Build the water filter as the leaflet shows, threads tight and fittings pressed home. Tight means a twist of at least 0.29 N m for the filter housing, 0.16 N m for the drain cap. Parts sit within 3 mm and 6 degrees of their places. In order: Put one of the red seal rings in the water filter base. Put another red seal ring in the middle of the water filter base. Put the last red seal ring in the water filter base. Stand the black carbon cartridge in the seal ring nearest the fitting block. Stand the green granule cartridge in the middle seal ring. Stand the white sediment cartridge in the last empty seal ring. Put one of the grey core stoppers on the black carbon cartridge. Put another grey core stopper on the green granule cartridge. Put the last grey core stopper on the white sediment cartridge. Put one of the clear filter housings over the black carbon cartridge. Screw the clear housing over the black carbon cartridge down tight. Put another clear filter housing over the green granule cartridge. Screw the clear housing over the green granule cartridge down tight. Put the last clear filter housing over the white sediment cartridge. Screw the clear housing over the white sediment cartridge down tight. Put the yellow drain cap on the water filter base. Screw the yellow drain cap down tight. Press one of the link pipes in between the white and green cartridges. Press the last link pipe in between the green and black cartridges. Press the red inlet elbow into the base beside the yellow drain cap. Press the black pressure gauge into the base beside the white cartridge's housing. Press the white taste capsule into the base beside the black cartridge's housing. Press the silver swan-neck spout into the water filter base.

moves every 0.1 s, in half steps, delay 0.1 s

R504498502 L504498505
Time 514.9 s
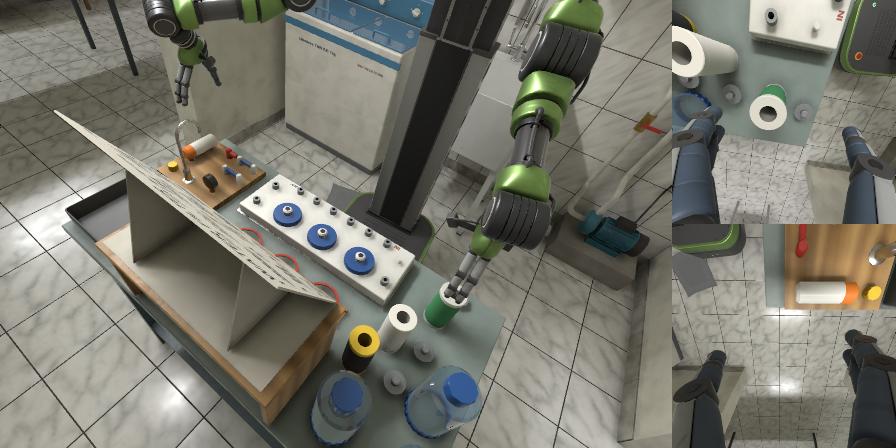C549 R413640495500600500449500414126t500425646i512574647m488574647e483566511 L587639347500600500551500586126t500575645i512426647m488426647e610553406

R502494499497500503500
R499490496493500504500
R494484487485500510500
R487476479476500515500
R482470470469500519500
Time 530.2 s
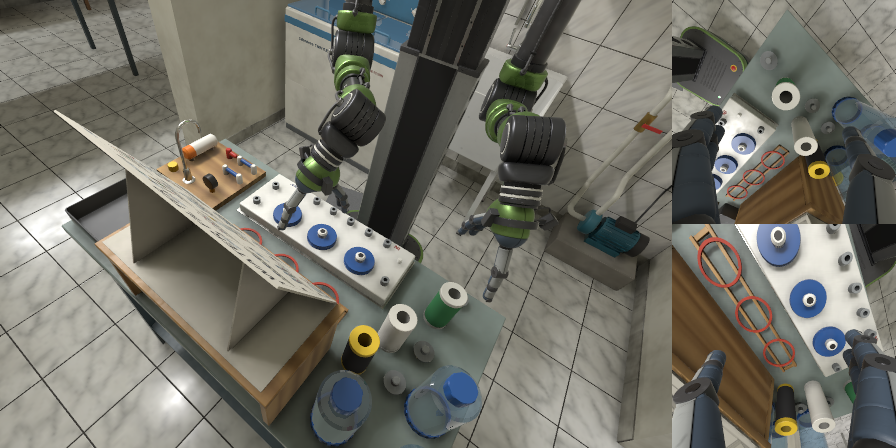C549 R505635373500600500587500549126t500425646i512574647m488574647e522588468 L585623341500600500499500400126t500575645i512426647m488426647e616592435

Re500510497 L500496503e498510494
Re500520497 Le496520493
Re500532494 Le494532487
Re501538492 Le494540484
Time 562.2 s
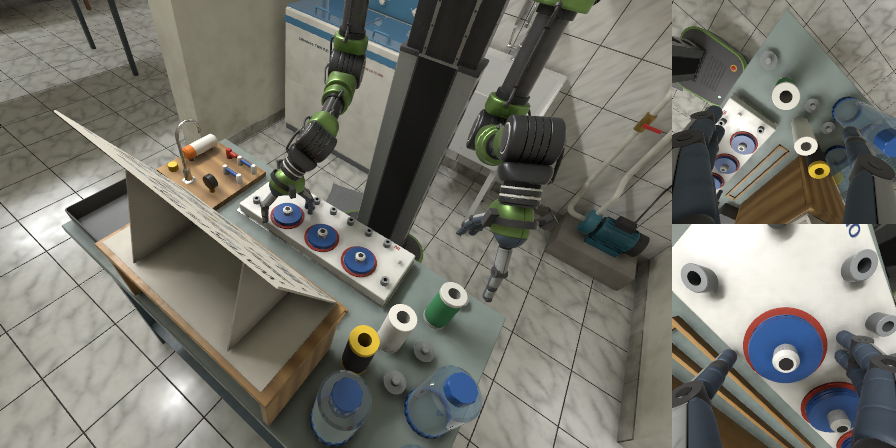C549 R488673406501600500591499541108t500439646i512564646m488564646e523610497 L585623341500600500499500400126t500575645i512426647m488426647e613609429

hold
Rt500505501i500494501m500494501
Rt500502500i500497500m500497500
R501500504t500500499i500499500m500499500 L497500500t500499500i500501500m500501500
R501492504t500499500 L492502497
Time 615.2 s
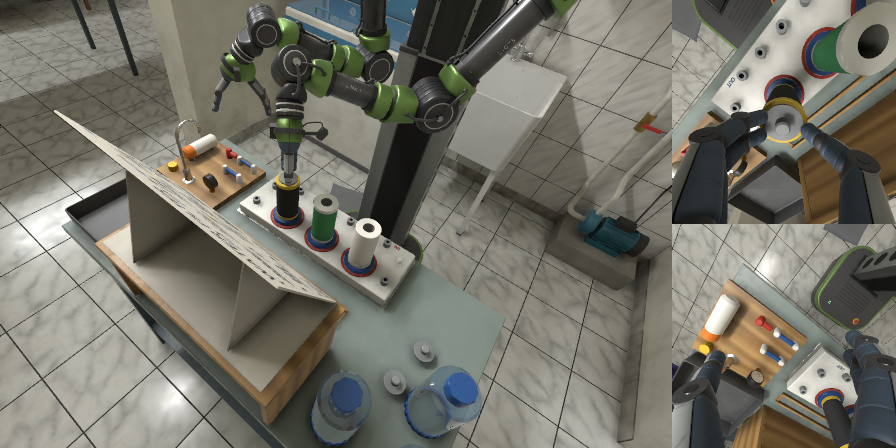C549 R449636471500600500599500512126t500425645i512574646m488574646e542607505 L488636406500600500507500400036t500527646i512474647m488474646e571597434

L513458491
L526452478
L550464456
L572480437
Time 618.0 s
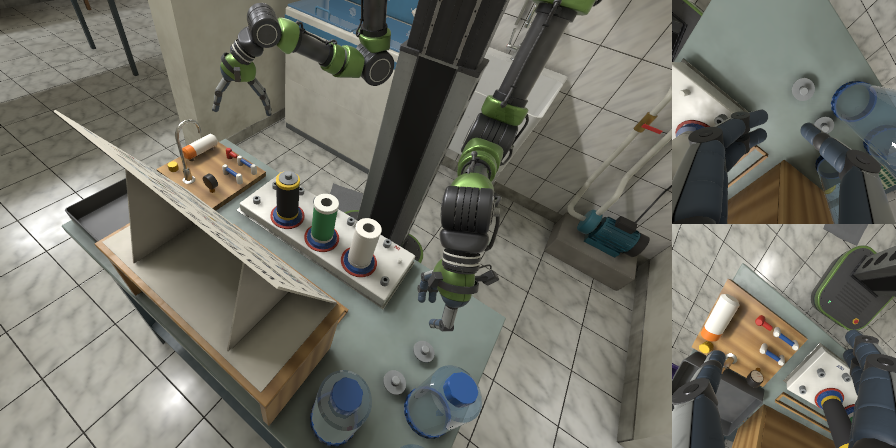C549 R450636471500600500599500512126t500425645i512574646m488574646e542607505 L568649325500600501507501400036t500527646i512474647m488474646e606606418

L522576467
L511574479
L505574490
L503570495
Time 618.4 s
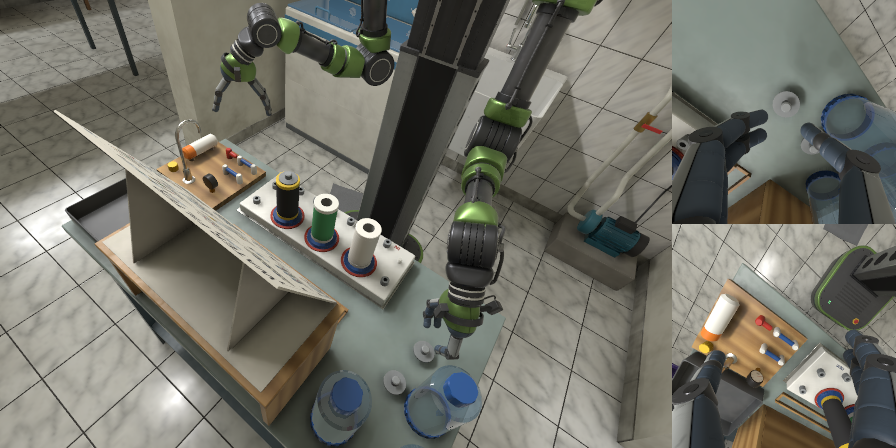C549 R450636471500600500599500512126t500425645i512574646m488574646e542607505 L573662318500600501507501400036t500527646i512474647m488474646e606605415

L502556496
L502540499
L502524499
hold
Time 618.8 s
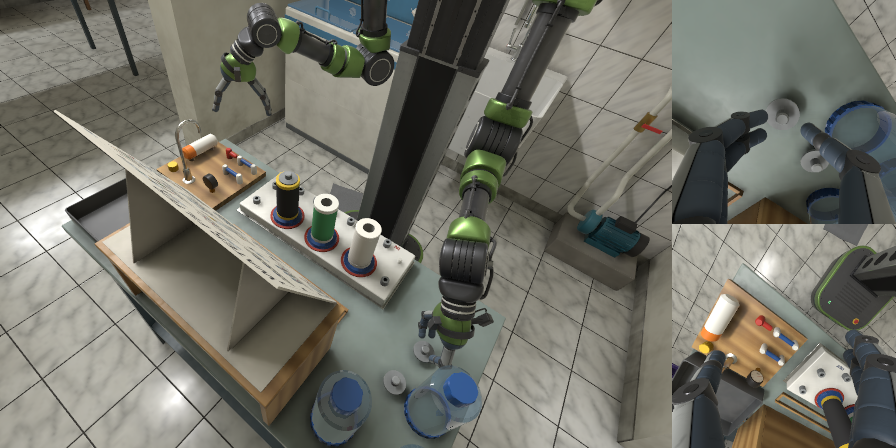C549 R450636471500600500599500512126t500425645i512574646m488574646e542607505 L573672317500600500507500400036t500527646i512474647m488474646e606605413

hold
hold
hold
L500502503
L500506503
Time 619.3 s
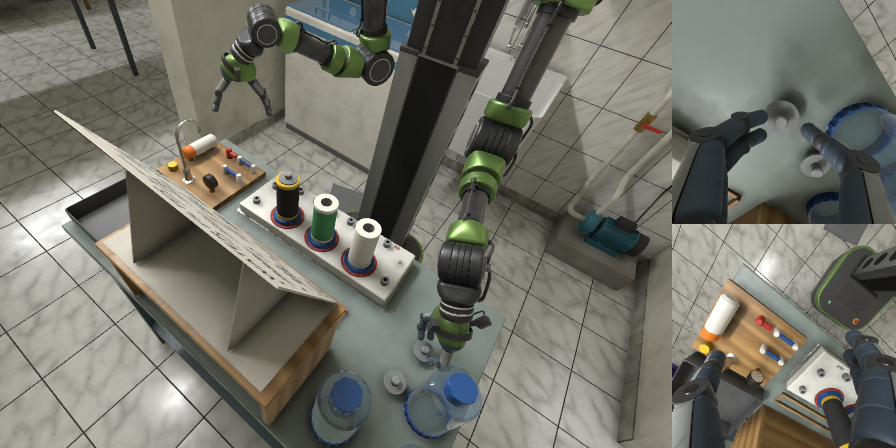C549 R450636471500600500599500512126t500425645i512574646m488574646e542607505 L573673317500600500507500400036t500527646i512474647m488474646e606605413

L501514502
L501518502
L501520502
L501516502
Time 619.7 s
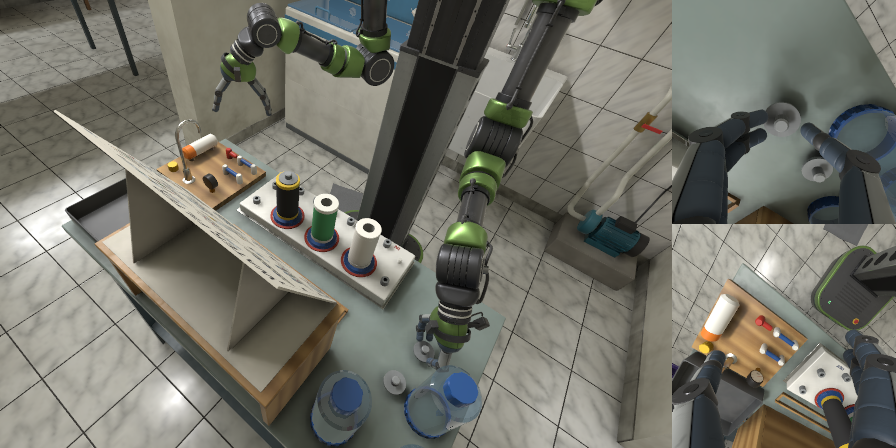C549 R450636471500600500599500512126t500425645i512574646m488574646e542607505 L573676317500600500507500400036t500527646i512474647m488474646e606605413

hold
hold
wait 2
Lt500495500i500505500m500505500
hold
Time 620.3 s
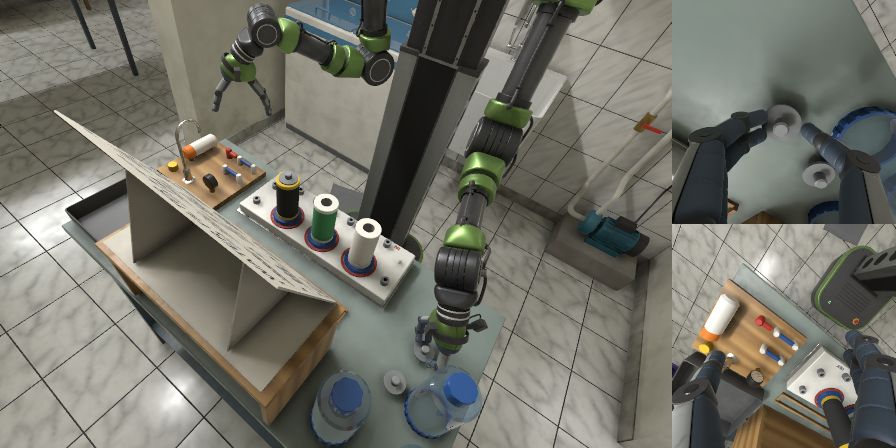C549 R450636471500600500599500512126t500425645i512574646m488574646e542607505 L573677317500600500507500400036t500527646i512474647m488474646e606605412

Lt500495500i500505500
Lt500495500i500505500m500505500
Lt500495500i500505500m500505500
Lt500495500i500505500
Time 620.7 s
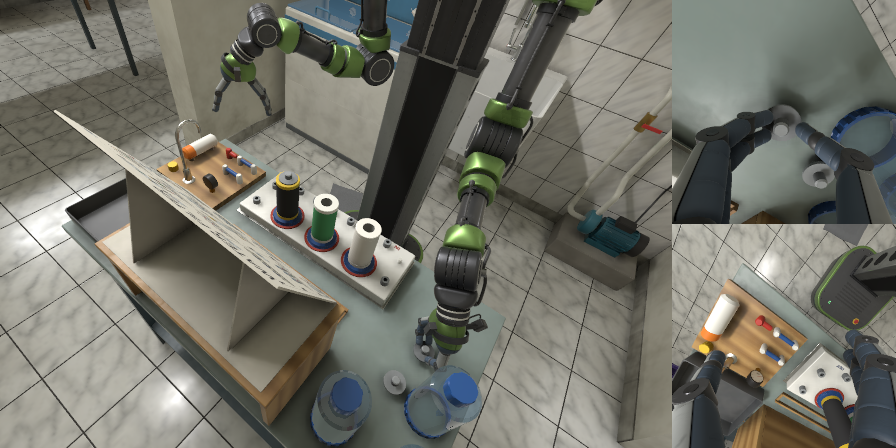C549 R450636471500600500599500512126t500425645i512574646m488574646e542607505 L573677317500600500507500400023t500521646i512481647m488480646e606605412

Lt500495500i500505500m500505500
Lt500495500i500505500m500505500
Lt500495500i500505500m500505500
Lt500495500i500505500m500505500
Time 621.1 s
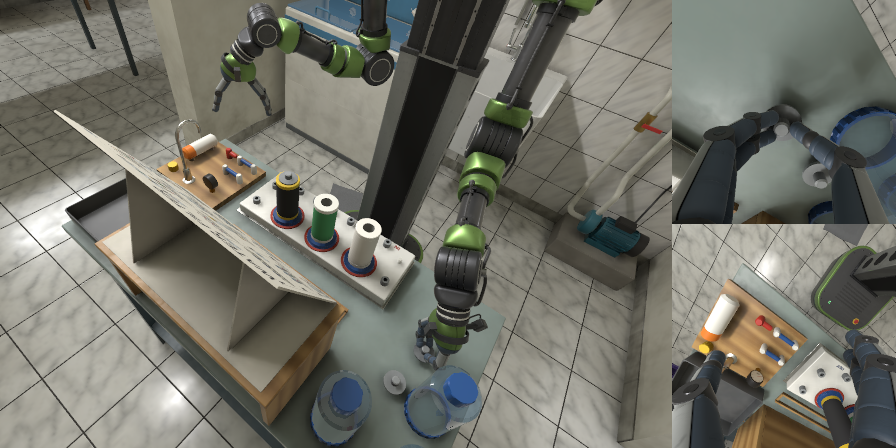C549 R450636471500600500599500512126t500425645i512574646m488574646e542607505 L573677317500600500507500400012t500515646i512486647m488485647e606605412

Lt500499500i500501500m500501500
Lt500496498i500503499m500503499
Lt500493496i500505497m500505497
Lt500492496i500506497m500506497
Lt500492497i500506498m500507498
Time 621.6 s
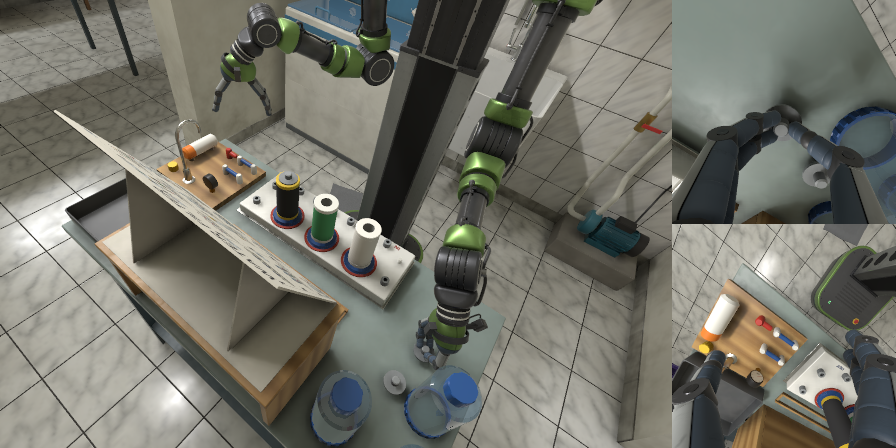C549 R450636471500600500599500512126t500425645i512574646m488574646e542607505 L573677317500600500507500400008t500513645i512488646m488486646e606605412

hold
hold
L500490503
L500480503
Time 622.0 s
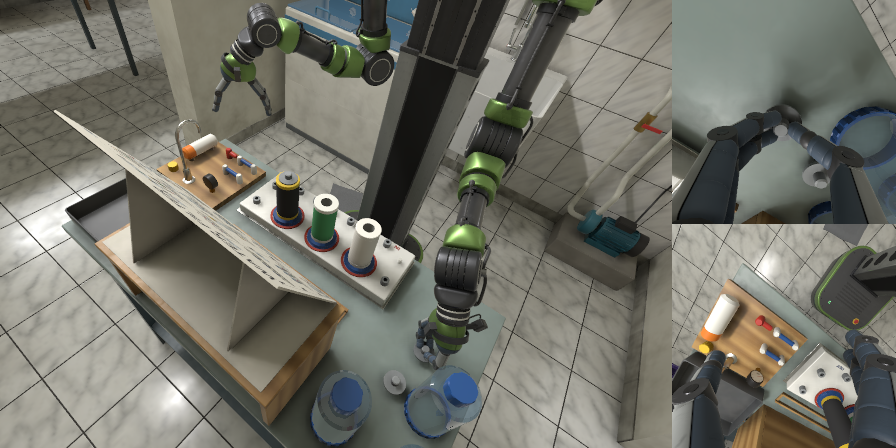C549 R450636471500600500599500512126t500425645i512574646m488574646e542607505 L573677317500600500507500400008t500512645i512488647m488487647e606605412

L500462503
L500446506
L496430511
L489420521
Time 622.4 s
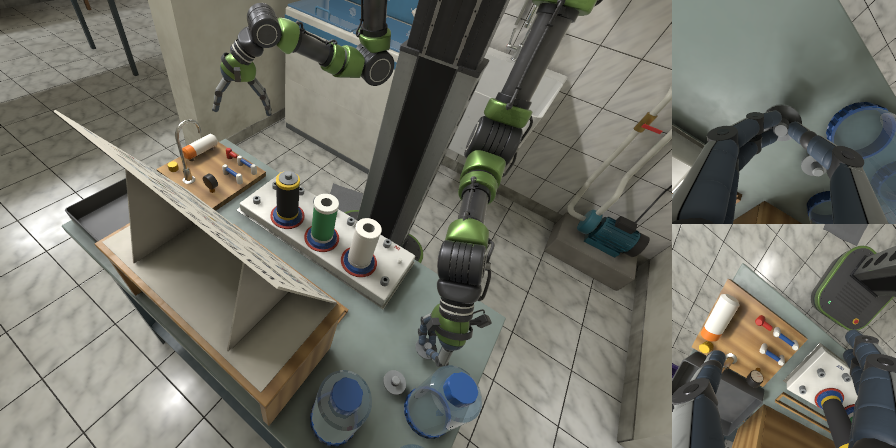C549 R450636471500600500599500512126t500425645i512574646m488574646e542607505 L573672317500600500507500400008t500512645i512489647m488487647e606605413

L479410534
L471402546
L465396557
L462394563
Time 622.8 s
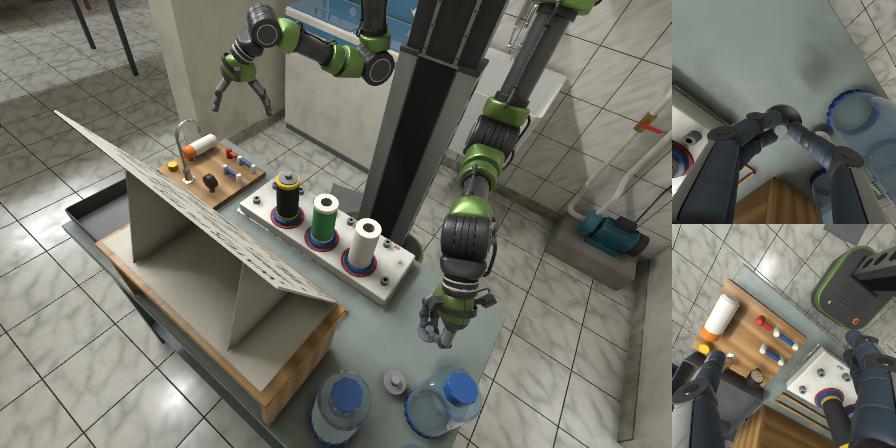C549 R450636471500600500599500512126t500425645i512574646m488574646e542607505 L570658322499600500507500400008t500512645i512489647m488487647e607606417

L460394567
L459398568
L451406572
L447418576
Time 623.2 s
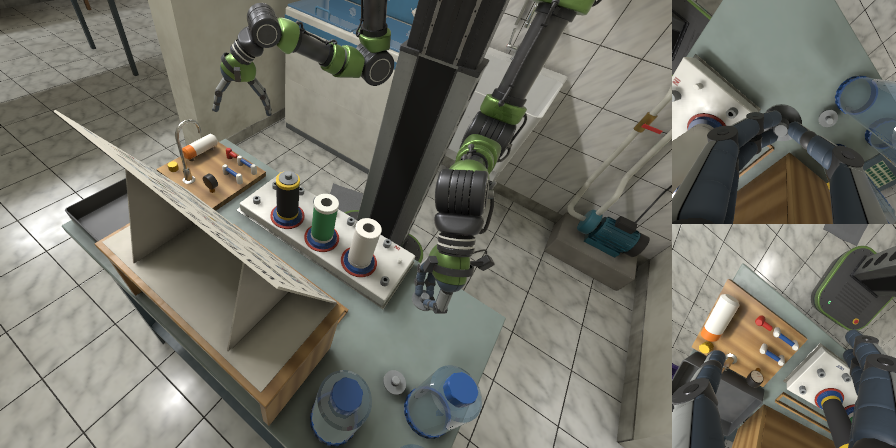C549 R450636471500600500599500512126t500425645i512574646m488574646e542607505 L563641332500600499507499400008t500512645i512489647m488487647e606607421

L437438582
L431456588
L422472593
L419482595
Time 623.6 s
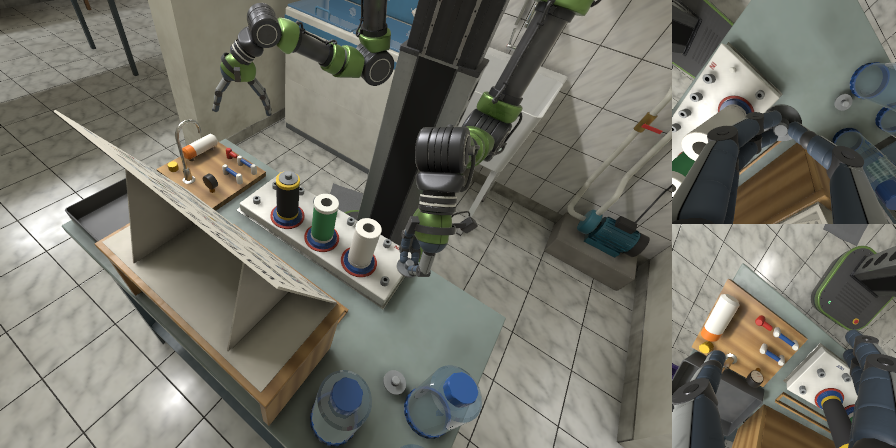C549 R449636471500600500599500512126t500425645i512574646m488574646e542607505 L553632345500600499507499400008t500512645i512489647m488487647e605607424

L414490597
L414492597
L413492598t500494498m500508497
L413492598
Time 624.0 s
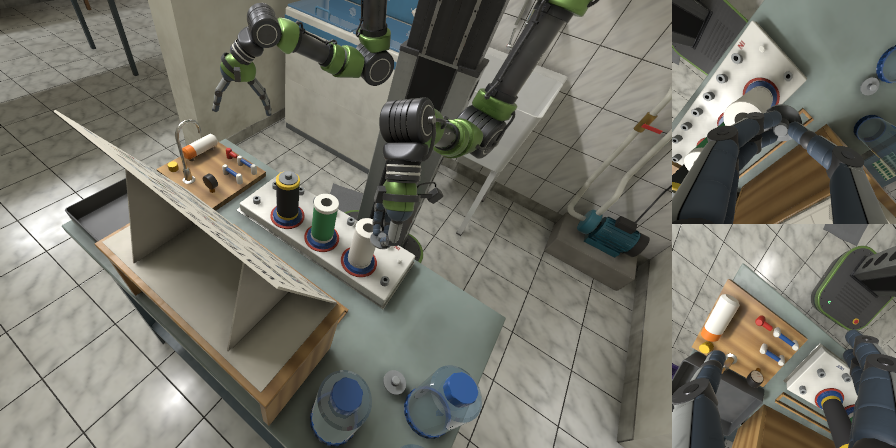C549 R449636471500600500599500512126t500425645i512574646m488574646e542607505 L540630360500600499507499400008t500512645i512489647m488487647e602607427

L414492599
L414494599
L416494598
L416494595
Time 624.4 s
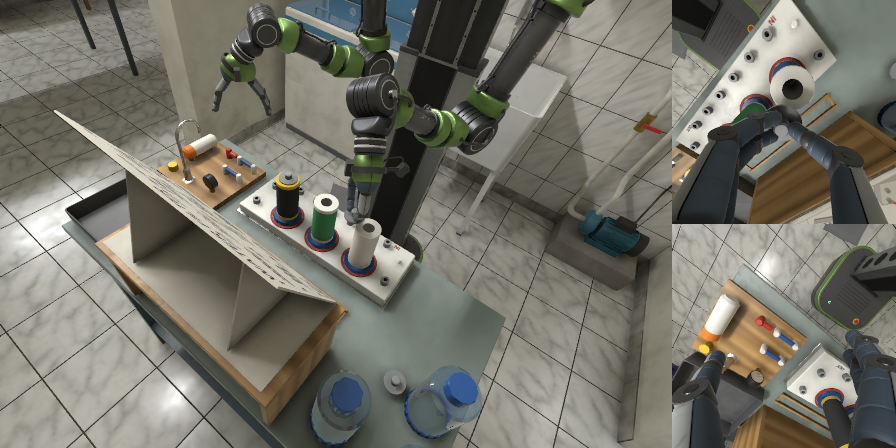C549 R449636471500600500599500512126t500425645i512574646m488574646e542607505 L526629375500600500507500400008t500513645i512489647m488487647e597607429

L431502579
L446510560
L471518536
L487518519
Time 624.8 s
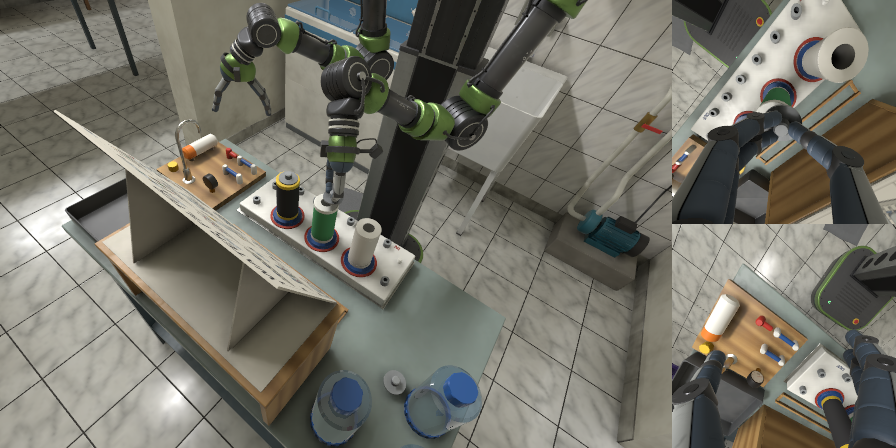C549 R449636471500600500599500512126t500425645i512574646m488574646e542607505 L515630387500600500507500400008t500513645i512489647m488487647e591605431

L498514507
hold
hold
hold
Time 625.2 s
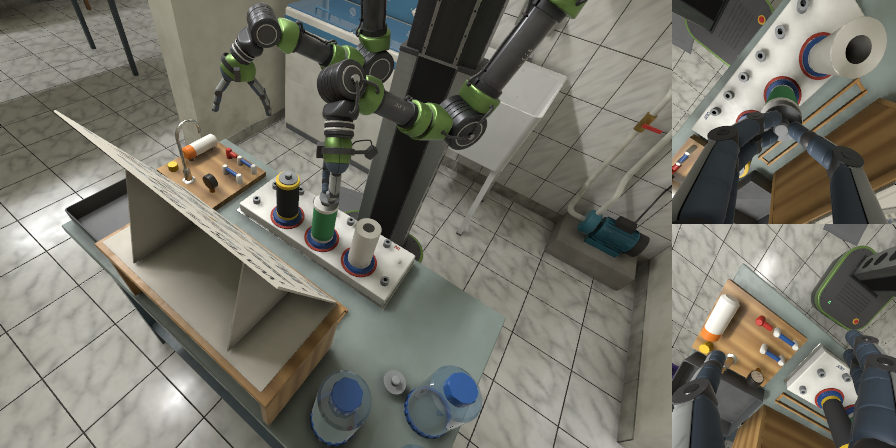C549 R449636471500600500599500512126t500425645i512574646m488574646e542607505 L514632388500600500507500400008t500513645i512489647m488487647e590605431

hold
L500500503
L498500504
L495504504
L495508504
L497514503
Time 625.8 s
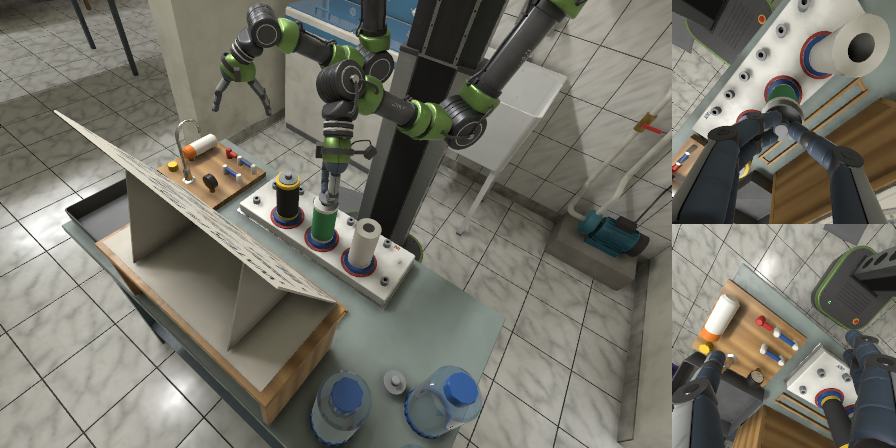C549 R449636471500600500599500512126t500425645i512574646m488574646e542607505 L513633389500600500507500400008t500513645i512489647m488487647e590605431

L500516503
L501518502
L504518502
L504514502
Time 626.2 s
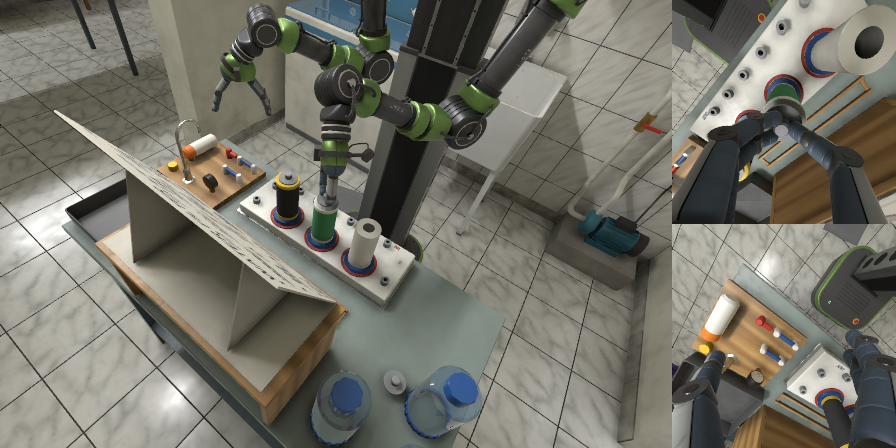C549 R449636471500600500599500512126t500425645i512574646m488574646e542607505 L513635389500600500507500400008t500513645i512489647m488487647e590605431

L504510502
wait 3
L501502502
L501498502t500495499i500503499m500505498
Lt500498499i500501499m500502499
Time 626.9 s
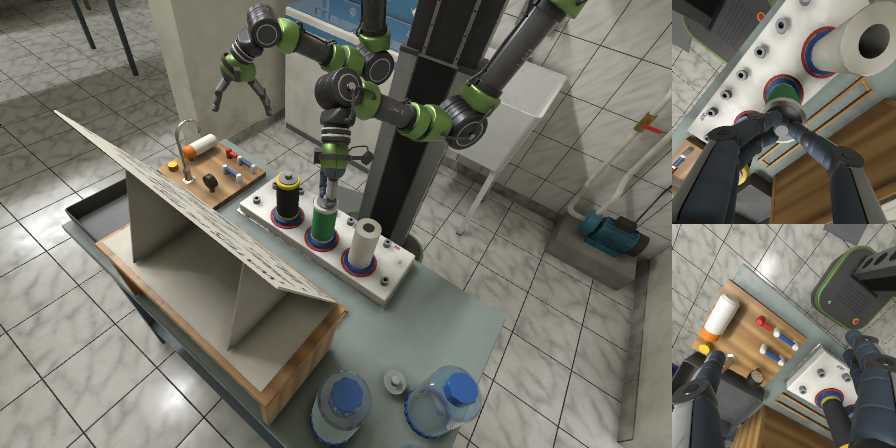C549 R449636471500600500599500512126t500425645i512574646m488574646e542607505 L513636389499600500507500400007t500513645i512489646m488487646e591605431

Lt500501500i500499500m500499500
Lt500502500i500498500m500498500
Lt500503500i500497500m500497500
Lt500504500i500495500m500496500
Lt500511500i500487500m500490500
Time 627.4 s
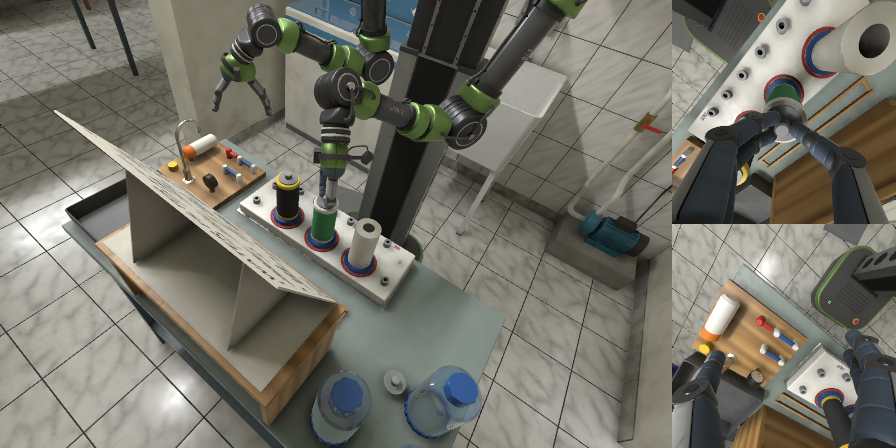C549 R449636471500600500599500512126t500425645i512574646m488574646e542607505 L513636389500600500507500400013t500516645i512487646m488485647e590605431

Li500490500m500492500
hold
Lt500502500
hold
hold
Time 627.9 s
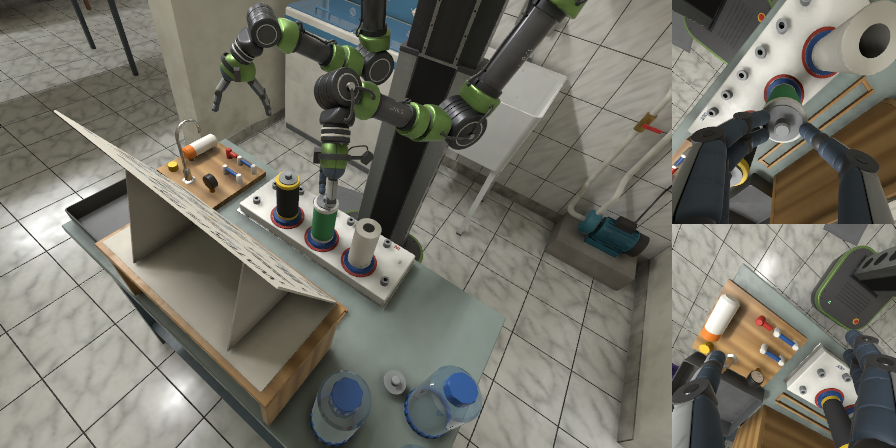C549 R449636471500600500599500512126t500425645i512574646m488574646e542607505 L513636389500600500507500400032t500526646i512476646m488476647e591605431

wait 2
L503486500
L504474499
L512458489
L520454477
L537462451
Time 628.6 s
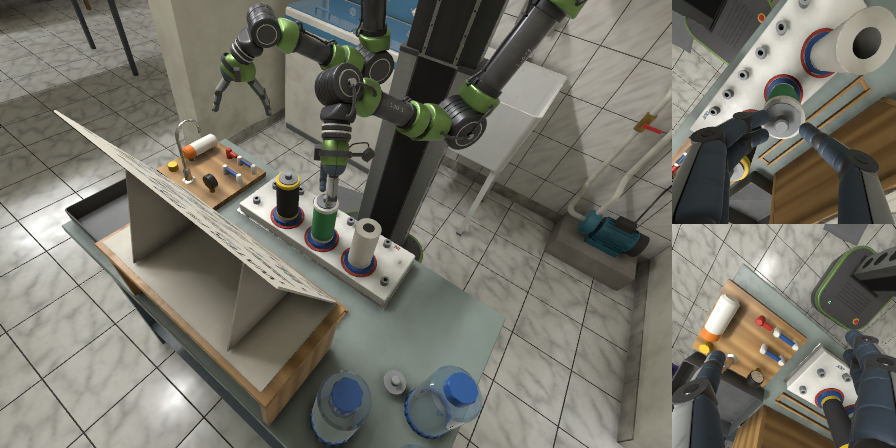C549 R449636471500600500599500512126t500425645i512574646m488574646e542607505 L513633388500600500507500400032t500526646i512476646m488476647e590605431

L551478428
L565492408
L570500398
L573502396
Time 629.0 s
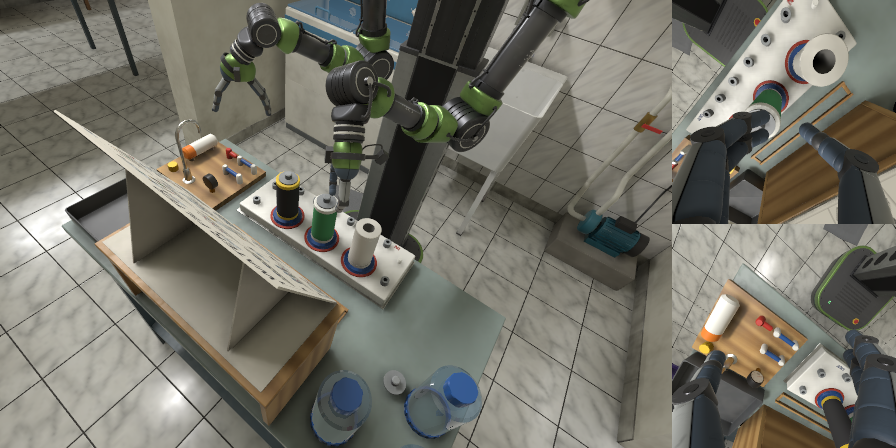C549 R449636471500600500599500512126t500425645i512574646m488574646e542607505 L519629379500600500507500400032t500526646i512476646m488476647e592605429

L573504396
L573504396
L572504394
L571508395
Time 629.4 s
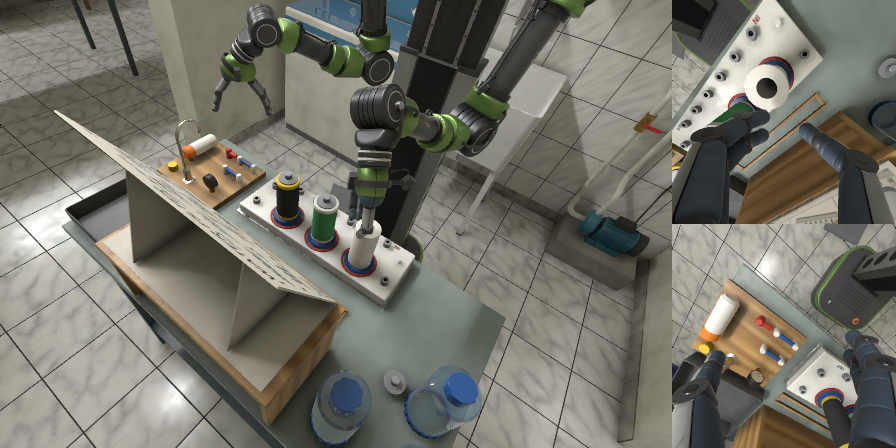C549 R449636471500600500599500512126t500425645i512574646m488574646e542607505 L530629362499600501507501400032t500526646i512476646m488476647e595606425

L568512395497500500500t500499500m500501500
L562522398496500498500
L552532398495500497500
L540548401493500492500t500496499i500503499m500503499
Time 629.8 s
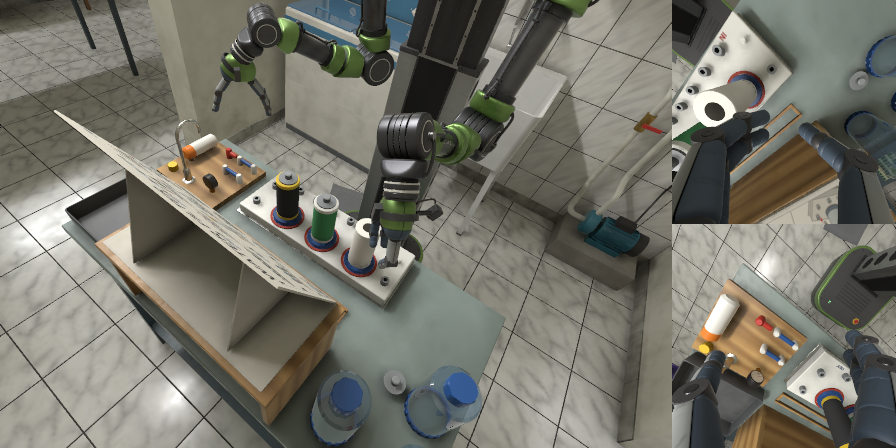C549 R449636471500600500599500512126t500425645i512574646m488574646e542607505 L541631346500600500507500400031t500525646i512476646m488477647e597605420

L532560403492500491500t500498500i500502500m500502500
L525568404491500492500t500497500
L520572402489502491500i500502501m500501501
L520574402489502491500t500498500i500501500m500502500
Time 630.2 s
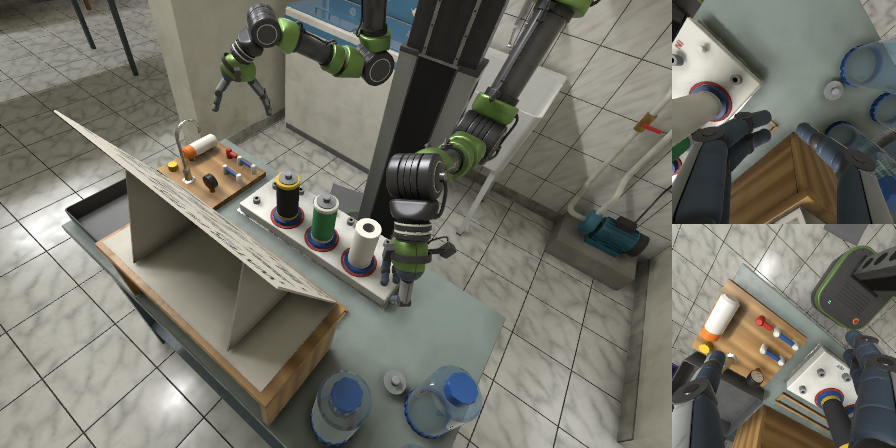C549 R449636471500600500599500512126t500425645i512574646m488574646e542607505 L546640330504600497507497400027t500522645i512478646m488479646e596603414

L520576405489502491500t500495498i500504499m500505499
L520574413491502492500t500499500i500501500m500501500
L518572423492502494500
L515566439t500502501
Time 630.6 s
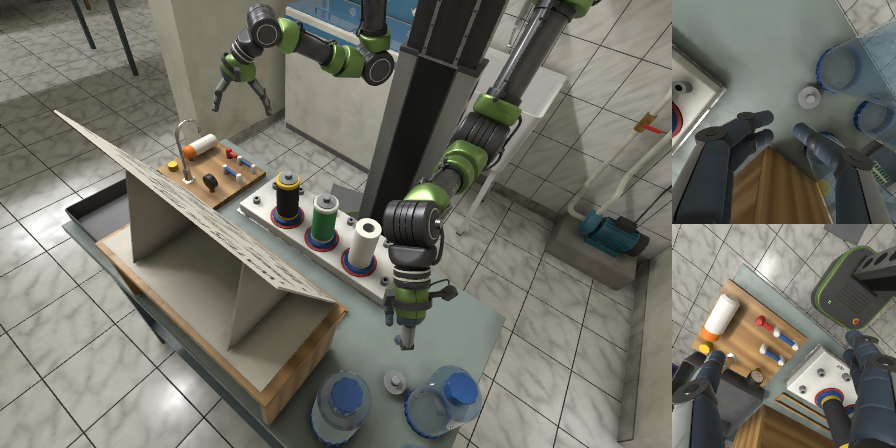C549 R449636471500600500599500512126t500425645i512574646m488574646e542607505 L550652314509599493506492400020t500519644i512481646m488482646e594600406

L513560451495500497500
L511556464
L510554472497500500500
L510550478
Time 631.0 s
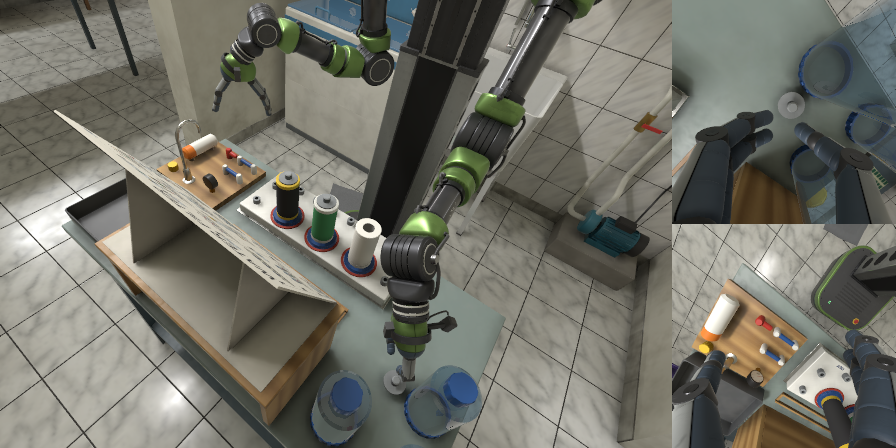C549 R449636471500600500599500512126t500425645i512574646m488574646e542607505 L552662305511599490505490401023t500520645i512480647m488481647e591597400

L508548482
L507538486
L505528490
L503516495
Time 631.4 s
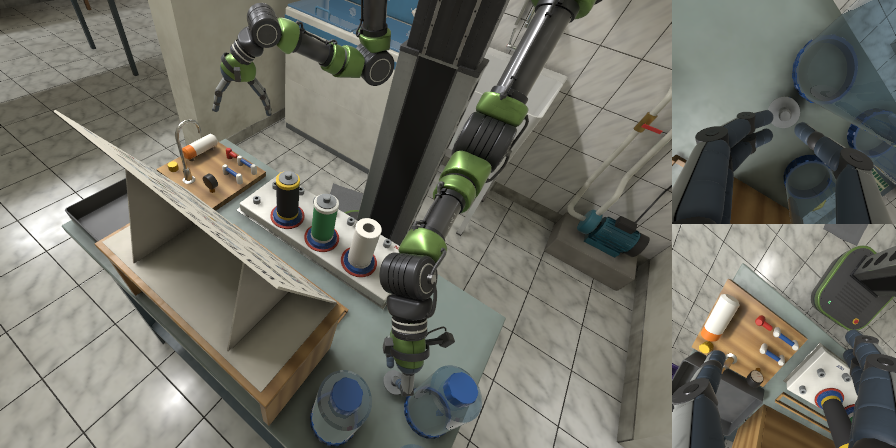C549 R450636471500600500599500512126t500425645i512574646m488574646e542607505 L553670302511599490505490401023t500520645i512480647m488481647e590594396

hold
hold
hold
hold
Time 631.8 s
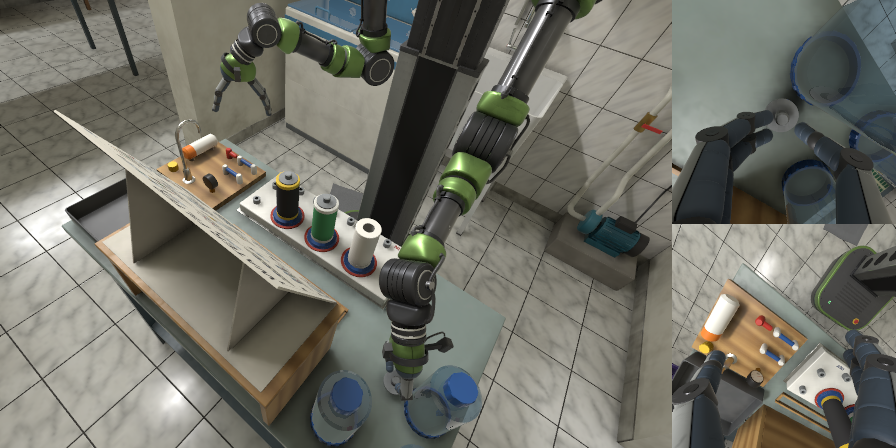C549 R450636471500600500599500512126t500425645i512574646m488574646e542607505 L553672301511599490505489401023t500520645i512480647m488481647e589593394

L503502500
L503504500
L506510500
L506514500
L506518500
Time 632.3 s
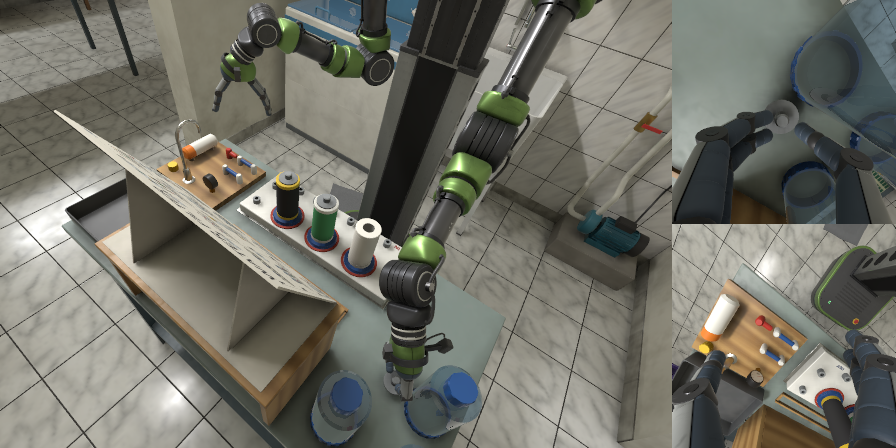C549 R449636471500600500599500512126t500425645i512574646m488574646e542607505 L553673301511599490505489401023t500520645i512480647m488481647e589593394

L504520499
L504518499
L503512500
L503506500
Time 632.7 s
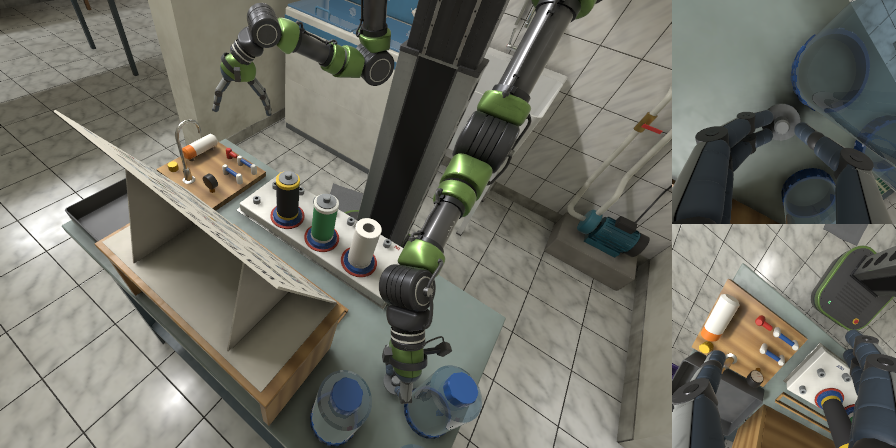C549 R449636471500600500599500512126t500425645i512574646m488574646e542607505 L554676300511599490505489401023t500520645i512480647m488481647e589592393

hold
hold
hold
Lt500497500i500503500m500503500
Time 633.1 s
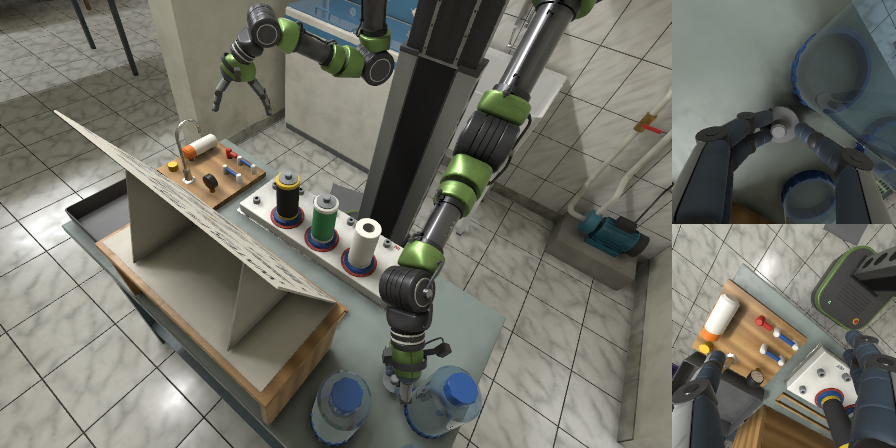C549 R449636471500600500599500512126t500425645i512574646m488574646e542607505 L554677300511599490505489401023t500520645i512480647m488481647e589591392

Lt500495500i500505500m500505500
Li500505500m500505500
Lt500495500i500505500m500505500
Lt500495500i500505500m500505500
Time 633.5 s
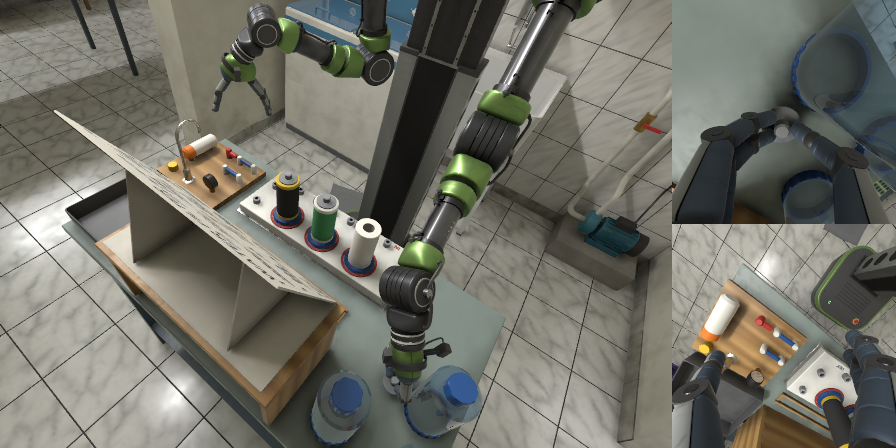C549 R449636471500600500599500512126t500425645i512574646m488574646e542607505 L554677300511599490505489401014t500516645i512484647m488485647e589591392

Lt500501500i500505500m500501500
Lt500501500i500505500
Li500505500
Li500505500m500499500
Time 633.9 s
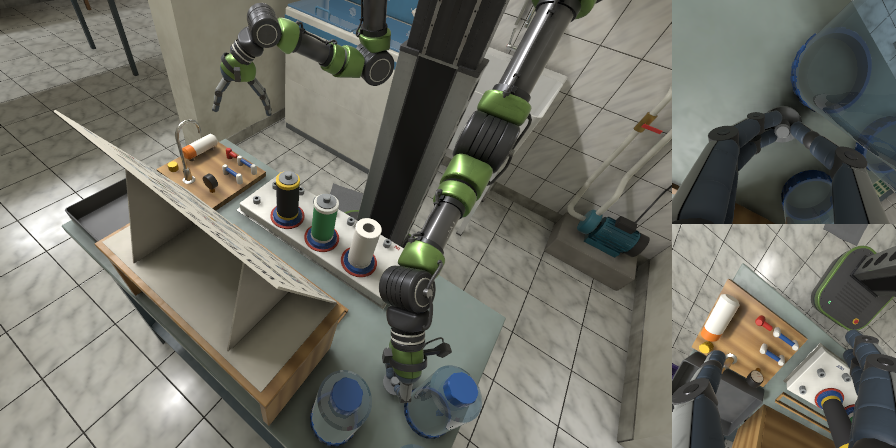C549 R449636471500600500599500512126t500425645i512574646m488574646e542607505 L554677300511599490505489401011t500516646i512490647m488486647e589591392

Li500505500
Lt500496499i500501499m500503499
Lt500493497i500503498m500506498
Lt500494498m500505499
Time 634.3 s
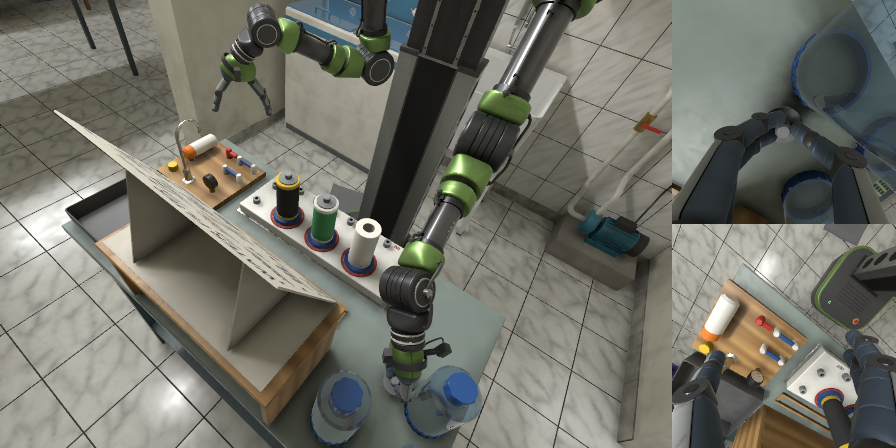C549 R449636471500600500599500512126t500425645i512574646m488574646e542607505 L554677300511599490505489401009t500515646i512493647m488486646e589591392

Li500504498
L500492503
L500486506i500503499
L495474510m500505498
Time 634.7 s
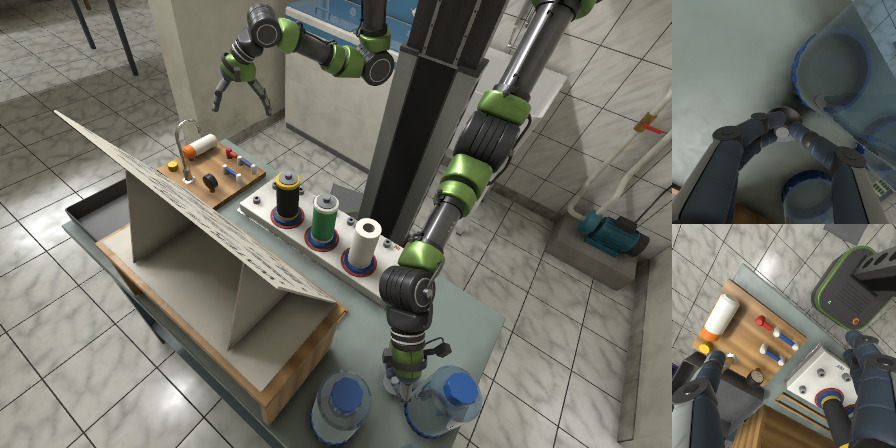C549 R449636471500600500599500512126t500425645i512574646m488574646e542607505 L554677300511599490505489401008t500514645i512493646m488486647e589591392

L492462515
L490450519
L490444528
L489436536503500503500
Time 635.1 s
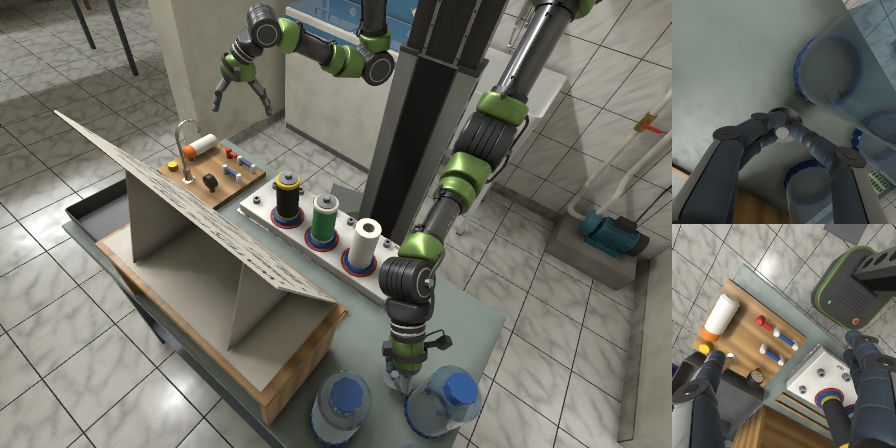C549 R450636471500600500599500512126t500425645i512574646m488574646e542607505 L553671302511599490505489401007t500514645i512493646m488486647e590594396

L488430550504500505500
L487420564505500506500t500495498m500506498
L487416576507498508500t500494498i500504499
L486412584509498508500t500493497i500504498m500507497
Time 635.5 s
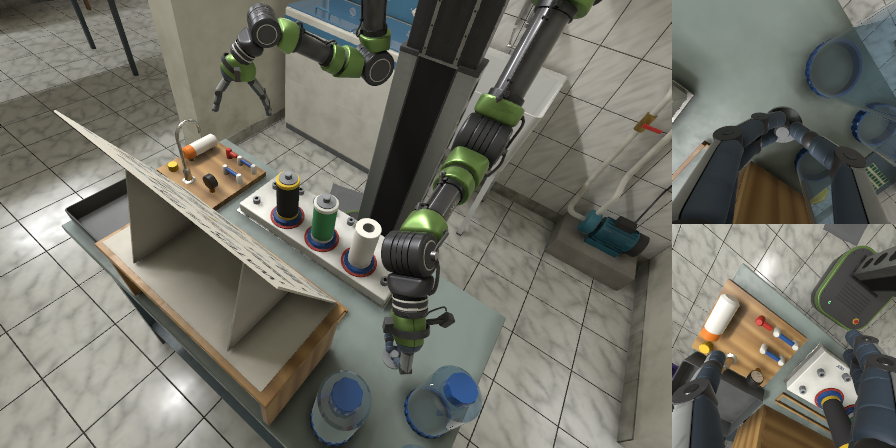C549 R449636471500600500599500512126t500425645i512574646m488574646e542607505 L551660310509599491505491401007t500514645i512493646m488486647e593598403

L484410588511498509500t500493498
L484410591511498509500
L483412592509500508500t500494498
L483418595509500508500
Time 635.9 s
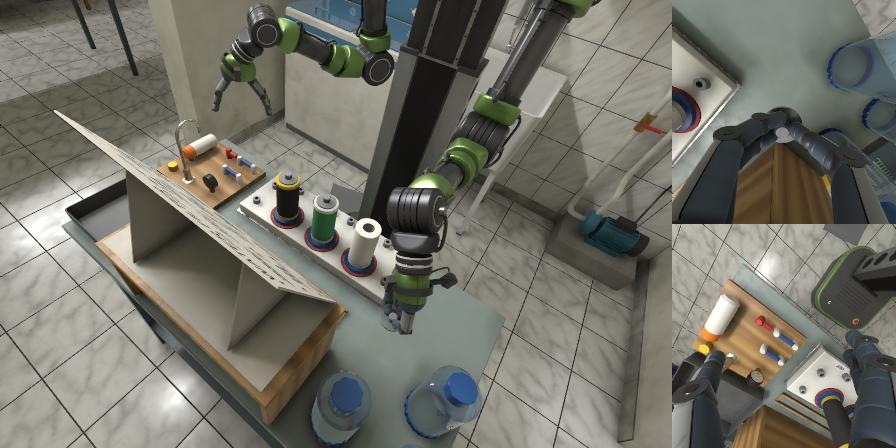C549 R449636471500600500599500512126t500425645i512574646m488574646e542607505 L548646324504600496507495400007t500514645i512494646m488486646e596602411

L482428601508500506500
L480440608
L478452615
L478462620
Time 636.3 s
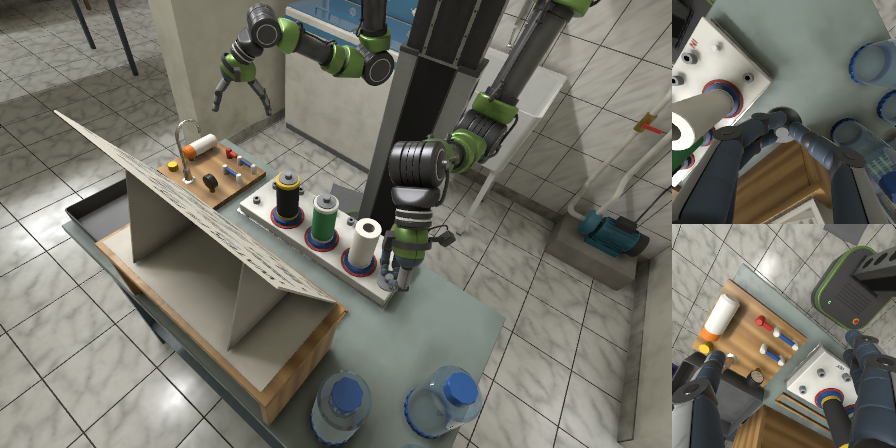C549 R449636471500600500599500512126t500425645i512574646m488574646e542607505 L545635339500600499507499400006t500514645i512494646m488486646e598605418

L477470622501498502500
L477474622
L477478622
L480486605503500500500
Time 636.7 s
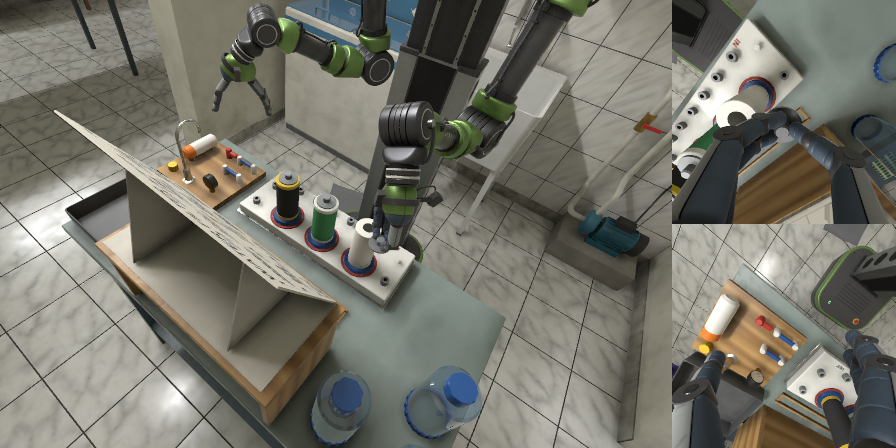C549 R449636471500600500599500512126t500425645i512574646m488574646e542607505 L541630358500600499507499400006t500514645i512494646m488486646e601607426

L485498583
L491510553
L495516528
L499514511i500502499m500508497
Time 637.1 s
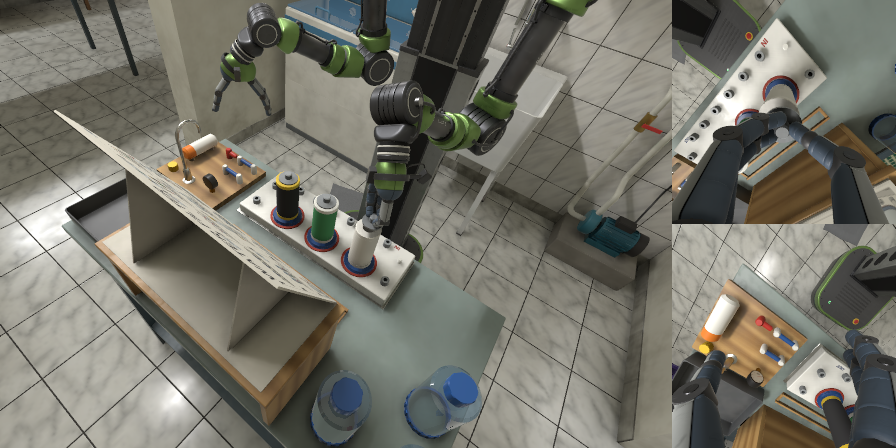C549 R449636471500600500599500512126t500425645i512574646m488574646e542607505 L538630371500600500507500400006t500514645i512494646m488486646e604608431

hold
hold
hold
hold
L501500502
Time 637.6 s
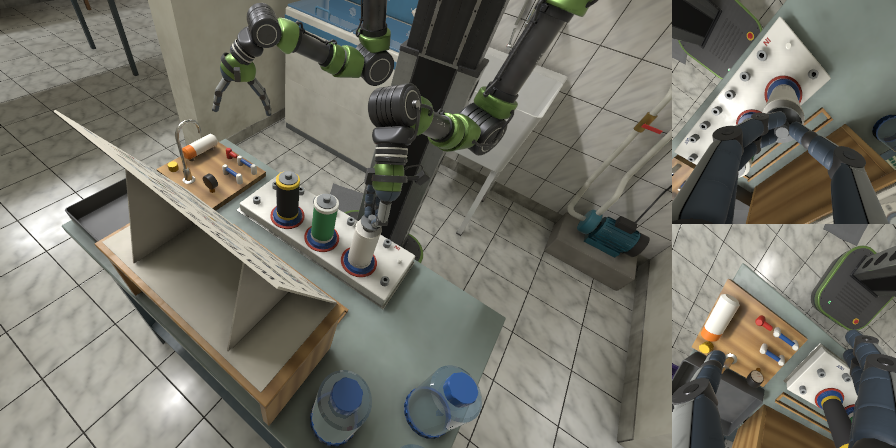C549 R449636471500600500599500512126t500425645i512574646m488574646e542607505 L538632371500600500507500400007t500514645i512493646m488486646e605608432

L501502502
L501508502
L501514502
L503516500
L502518499
